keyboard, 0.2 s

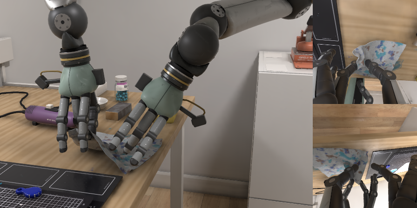R -51 307 698, -55 83 -7, -13 -16 -98, 29, tips 0 -25 145, 23 103 129, 0 22 147, -23 103 129. L -145 303 758, 13 99 -3, 26 0 97, 0, tips 0 9 146, 23 -77 145, 0 -7 148, -23 -78 145. Camera 366, 0 31 95, 100 1 0

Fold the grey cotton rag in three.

R> d1 q1 L> w2 k2 j1
